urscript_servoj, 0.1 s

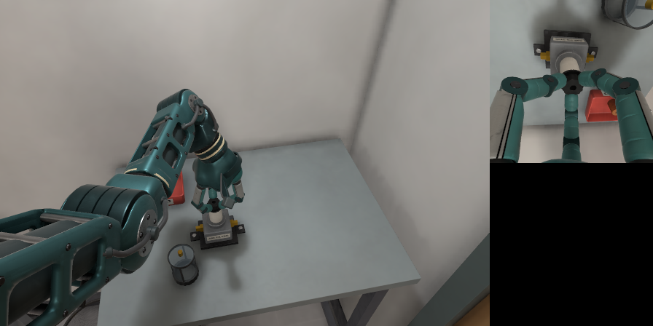R joints 37 41 49 -33 -93 -85, 461 -343 125, 9 8 -99, 68 73 12, 19, tips 0 -16 150, 16 9 151, -17 10 152. Torso joints 844. Base. Camera 13 -185 716, 63 -33 -71, -47 -88 -1
servoj([0.6511, 0.7220, 0.8561, -0.5740, -1.6237, -1.4865])
rq_move(222)
set_thumb([0.000, -0.016, 0.150])
set_index([0.016, 0.009, 0.151])
set_middle([-0.017, 0.010, 0.152])
set_torso([0.844])
set_base([0.000, 0.000, 0.0000])

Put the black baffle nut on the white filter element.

servoj([0.6568, 0.7884, 0.7297, -0.5317, -1.7447, -1.1758])
rq_move(247)
set_thumb([0.000, 0.005, 0.138])
set_index([-0.014, -0.008, 0.130])
set_middle([0.014, -0.008, 0.129])
set_base([0.000, 0.000, -0.0001])
